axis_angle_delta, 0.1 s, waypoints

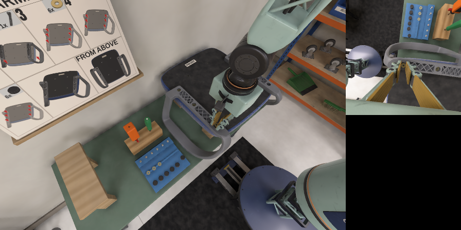R 215 -531 256, 1 0 -100, -1 -100 0, 17. Base. Camera 544 -409 841, -31 -39 -87, -78 63 -1

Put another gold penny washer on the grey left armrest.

position: 0.0 0.0 -0.5; rotation: 0.47 0.18 0.86 0.2; gripper: 1.3
base: 0.0 0.0 0.0
